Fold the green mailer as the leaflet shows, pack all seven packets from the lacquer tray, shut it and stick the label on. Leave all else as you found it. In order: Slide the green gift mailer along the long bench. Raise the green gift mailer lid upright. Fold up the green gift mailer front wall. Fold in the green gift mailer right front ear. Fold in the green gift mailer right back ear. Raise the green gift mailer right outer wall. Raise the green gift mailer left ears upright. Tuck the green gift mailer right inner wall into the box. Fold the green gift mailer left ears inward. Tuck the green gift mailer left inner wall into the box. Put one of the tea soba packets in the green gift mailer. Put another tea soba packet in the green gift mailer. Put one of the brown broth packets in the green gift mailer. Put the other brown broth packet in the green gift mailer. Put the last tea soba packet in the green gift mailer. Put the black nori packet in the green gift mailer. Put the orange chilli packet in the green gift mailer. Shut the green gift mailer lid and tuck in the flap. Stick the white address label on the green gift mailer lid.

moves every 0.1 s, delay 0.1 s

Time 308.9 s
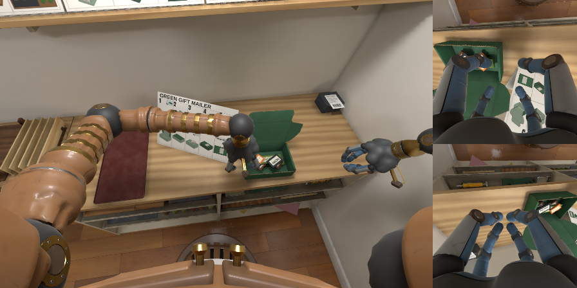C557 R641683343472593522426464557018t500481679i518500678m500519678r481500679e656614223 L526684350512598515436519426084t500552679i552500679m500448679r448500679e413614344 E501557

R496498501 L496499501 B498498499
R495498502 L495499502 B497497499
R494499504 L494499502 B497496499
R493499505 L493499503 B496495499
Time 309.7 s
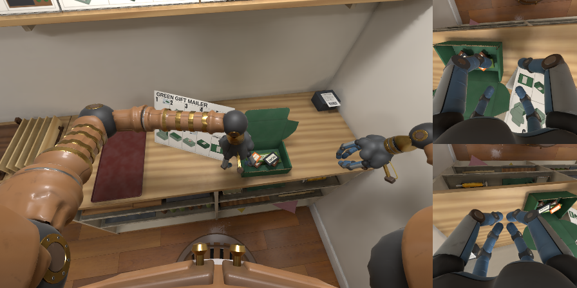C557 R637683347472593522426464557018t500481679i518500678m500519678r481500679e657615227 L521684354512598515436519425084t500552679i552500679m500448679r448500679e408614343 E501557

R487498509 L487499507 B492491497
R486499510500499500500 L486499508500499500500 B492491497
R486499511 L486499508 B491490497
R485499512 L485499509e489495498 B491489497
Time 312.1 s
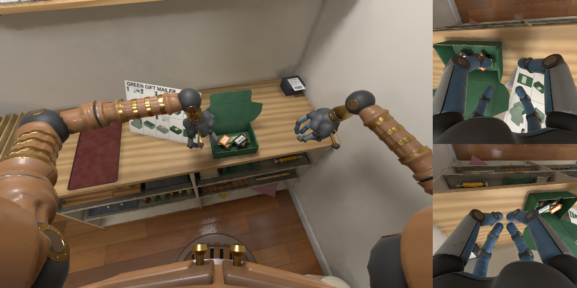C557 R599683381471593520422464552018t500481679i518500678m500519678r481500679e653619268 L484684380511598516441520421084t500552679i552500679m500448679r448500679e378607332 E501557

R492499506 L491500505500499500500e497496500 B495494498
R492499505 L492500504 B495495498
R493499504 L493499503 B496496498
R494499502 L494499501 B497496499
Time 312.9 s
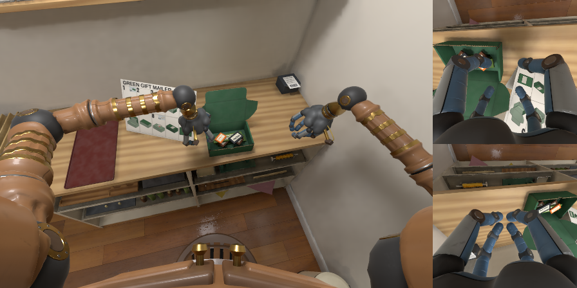C557 R595683385470593520422464552018t500481679i518500678m500519678r481500679e652619273 L479684383511598516442520421084t500552679i552500679m500448679r448500679e376605330 E501557

hold
hold
hold
Le502507498
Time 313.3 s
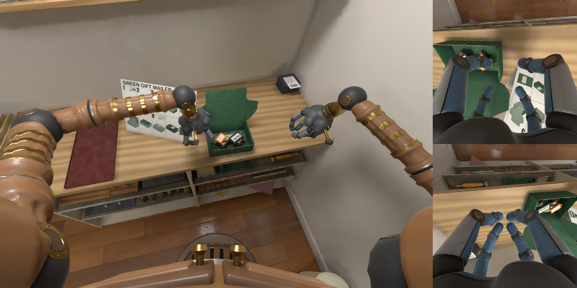C557 R595683385470593520422464552018t500481679i518500678m500519678r481500679e652619273 L479684382511598516442520421084t500552679i552500679m500448679r448500679e376605330 E501557

Le504519493
Le506527489
Le507530488
Le508529488
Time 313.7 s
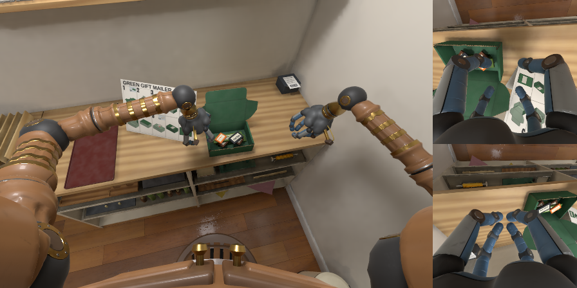C557 R595683385470593520422464552018t500481679i518500678m500519678r481500679e652619273 L479684383511598516442520421084t500552679i552500679m500448679r448500679e377615325 E501557

Le510528488
Le512527488
Le513527488
Le513526488
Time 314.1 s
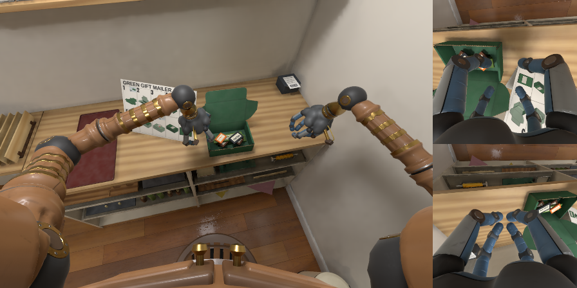C557 R595683385470593520422464552018t500481679i518500678m500519678r481500679e652619273 L479684383511598516442519421084t500552679i552500679m500448679r448500679e381628319 E501557

Le514525488
Le515524488
Le516523489
Le515519491
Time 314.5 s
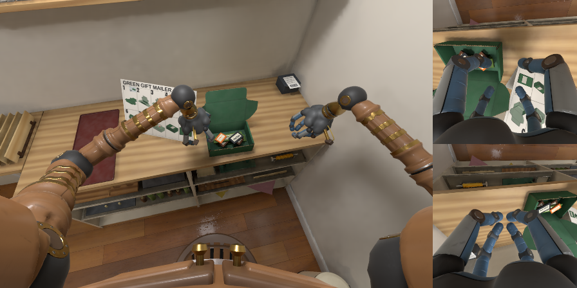C557 R595683385470593520422464552018t500481679i518500678m500519678r481500679e652619273 L479684383512598516442520421084t500552679i552500679m500448679r448500679e386636315 E501557

hold
hold
hold
R493494505502492499500t500496500i504500501m500504501r496500500 L493490501502509501500t500497500i496500500m500504500r503500500
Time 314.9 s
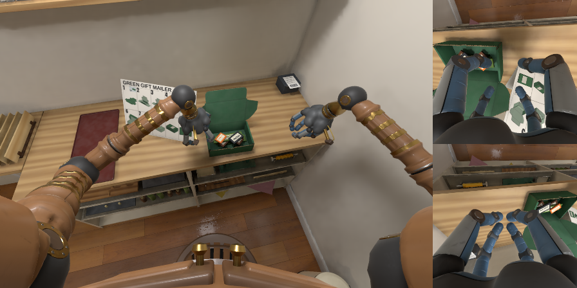C557 R595683385470593520422464552018t500481679i518500678m500519678r481500679e652619273 L479684383511598516442520421084t500552679i552500679m500448679r448500679e389641312 E501557

R488488511503483499500t500491500i510500501m500510501r490500500 L487479503503519503500t500491500i490500500m500510500r509500500
R484483517504475499500t500486500i514500500m500514500r486500500 L482471506504527504500t500489500i488500500m500512500r512500500
R481480520505471498500 L481469508505531504500t500489500i488500500m500513500r512500500
R478478522506467498500i507500500e492478541 L483472508505533504500t500489500i487500500m500513500r512500500
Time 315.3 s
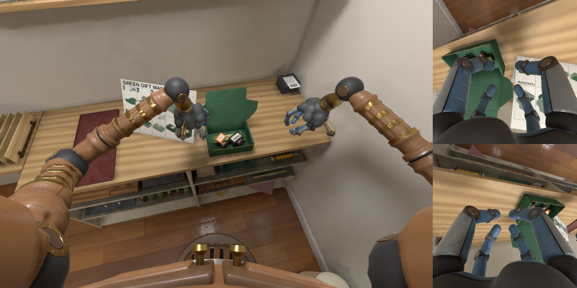C557 R588676392466593514409464520043t500468679i530500678m500531679r469500679e651613285 L473673385512598518416520449061t500540679i541500679m500460679r459500679e380630316 E501557

R476479523507465498500e488477544 L487477512504533504500i492500500m500508500
R475481526507466499500e483480545 L494485529504533504500t500495498i491500496m500509496r509500497
R475485528507467499500e478482548 L501493547505532504500t500499500i497500499m500503499r502500500
R473491536507467499500 L505498553505530504500t500499500i497500499m500503499r502500499
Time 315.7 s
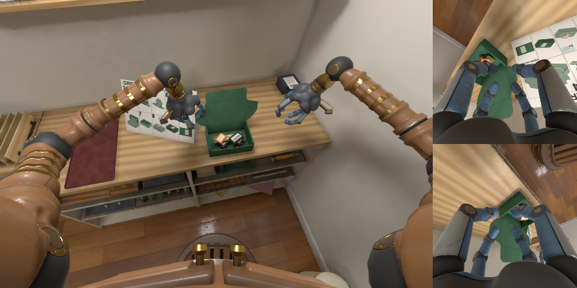C557 R578669404463593505411467468048t500466679i533500679m500533679r467500679e645604304 L471667398515597518401515498043t500532678i530500677m500470677r469500677e378616325 E501557

R470496543506468499500 L505499549504525503500t500491497i487500495m500513495r512500495
R467499545506470498500 L502499529503514501500t500500501i501500501m500499501r500500501
R466501545507471498500e446484554 L499498508t500499500i500500501m500500501r501500500
R468500542507473498500e441484551 Lt500493497i491500496m500509496r509500496
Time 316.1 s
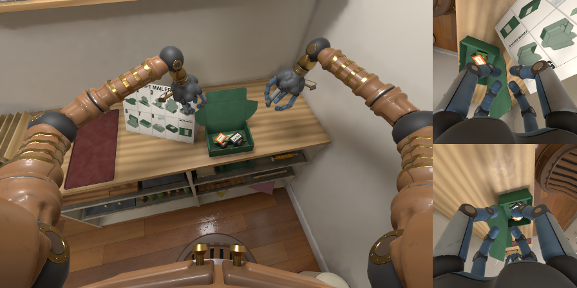C557 R566669420464593496433471432048t500466679i533500679m500533679r467500679e631599320 L472667411516597517403512522035t500529678i526500676m500475676r473500677e382610331 E501557

R472500539506476498500e437483546 Lt500499500i499500500m500501500r501500500
R480501526505484498500 L500500498501500500500t500494498i491500496m500510496r510500497
R492500511 Lt500506503i508500504m500492504r492500504
R501500501502500499500 Lt500504503i508500504m500491504
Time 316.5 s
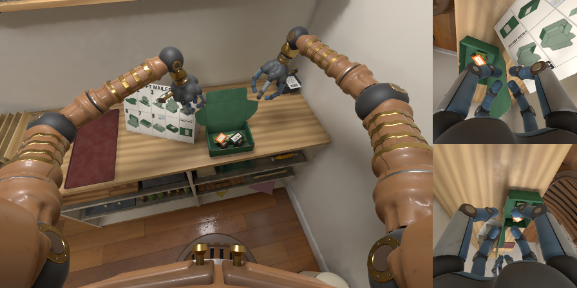C557 R557669435468594491456477413048t500466679i533500679m500533679r467500679e609592339 L473666411516597518403512522026t500525676i521500675m500480675r478500675e383610330 E501557

R503499498 Lm500490504
Lt500501501
Lr499500501
hold
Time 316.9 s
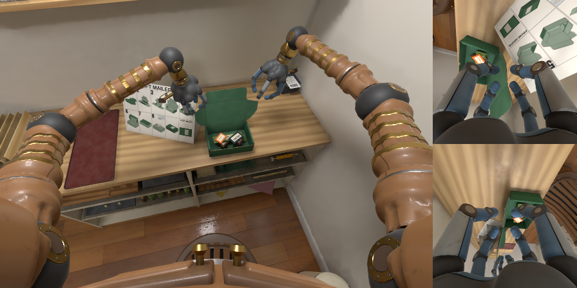C557 R557669435468594492456478413048t500466679i533500679m500533679r467500679e608593339 L473666411516597518403512522040t500530679i529500679m500470679r470500679e382610331 E501557

R500500499 L500500499
L501500499
hold
hold
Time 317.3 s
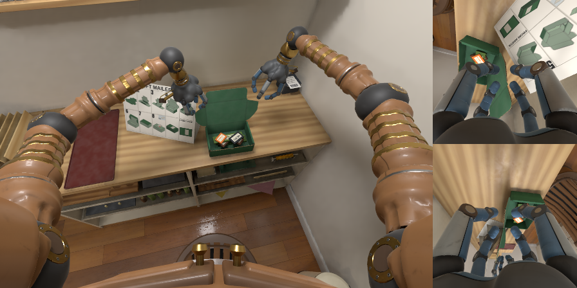C557 R557669435468594492456478413048t500466679i533500679m500533679r467500679e609593339 L473667411516597518403512522040t500530679i529500679m500470679r470500679e382610331 E501557

hold
R498506497499502499500 L501508500499499500500
R495515496498503499500 L503518503
R492522495498503499500 L504524504e510507502
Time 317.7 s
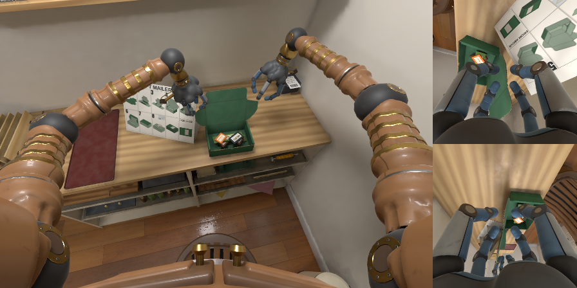C557 R556671435468595492454477414048t500466679i533500679m500533679r467500679e608593340 L473669412516597517403512521040t500530679i529500679m500470679r470500679e383611331 E501557

R490524495 L504525504e510507502
R491524495 L504524503e510509501
R493521495500500500500 L503520502e509509501
R495512496 L502511501
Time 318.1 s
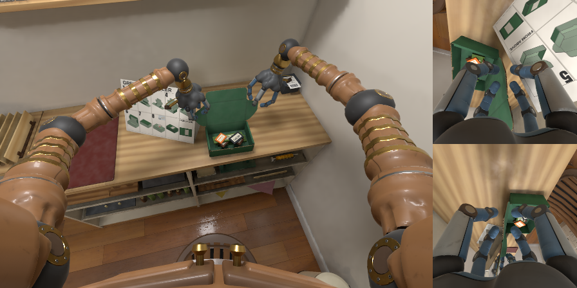C557 R552683433469595490452476416048t500466679i533500679m500533679r467500679e604599339 L475681414516597517403512521040t500530679i529500679m500470679r470500679e387615331 E501557

R498503498
L500499498
hold
hold
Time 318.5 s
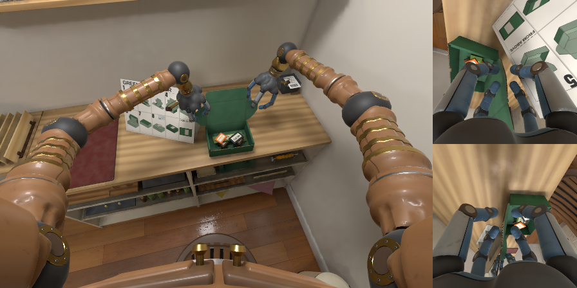C557 R552684433469595491452476416048t500466679i533500679m500533679r467500679e603600339 L475682414516597517403512521040t500530679i529500679m500470679r470500679e387616331 E501557

hold
hold
R499498498 L501498499
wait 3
Rt500506500i495500500m500495500r506500500 Lt500494500i494500500m500506500r506500500
Rt500512500i489500500m500489500r512500500 Lt500488500i489500500m500511500r512500500
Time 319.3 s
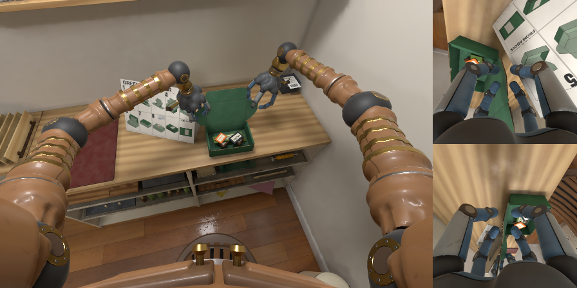C557 R552684433469595491452476416047t500466679i533500679m500533679r467500679e603600339 L476682414516597517403512521040t500530679i529500679m500470679r470500679e387616331 E501557

Rt500513500i488500500m500488500r513500500 Lt500487500i487500500m500512500r513500500
Rt500513500i487500500m500488500r513500500 Lt500493499m500510499
Rt500506500i488500500m500488500r507500500 Lt500495498i493500497m500507497r507500497
Rt500506499i494500499m500494499r507500499 Lt500497499i497500499m500502499r503500499
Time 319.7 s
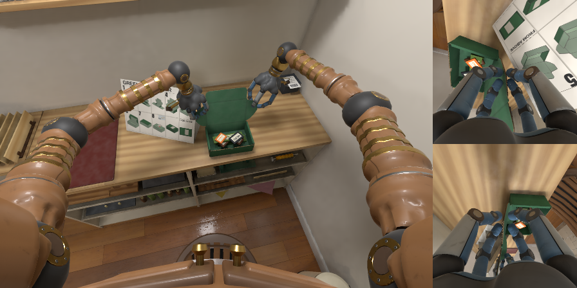C557 R552684433469595491452476416019t500482680i520500680m500520679r481500680e603600339 L476682414516597517403512521014t500517679i517500679m500483679r483500680e387616331 E501557

Rt500502499m500498499r503500499 Lt500499500i497500499m500501500r503500499
Rt500505498i495500497m500495497r507500497 Lt500497499i493500497m500505498r507500497
Rt500508496i490500494m500491495r511500494 Lt500495496i490500494m500509495r511500494
Rt500510494i485500491m500486492r515500491 Li490501494
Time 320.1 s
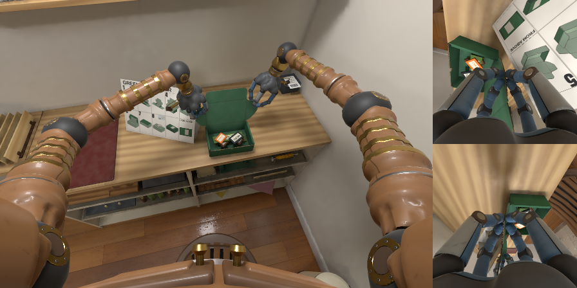C557 R552684433469595491452476416008t500486678i515500678m500514678r486500679e603600339 L476682414516597517403512521008t500514678i514499678m500486677r485500678e387616331 E501557

Rt500508495i486499492m500488493 Lt500495497i491501495m500507496r510499495
Ri488499493
Li491501496m500507497
Lt500495498
R500498496500505499500 L500499497500497500500t500494497i490502495
R500497491500514498500 L502499494499491499500m500508496r510498494
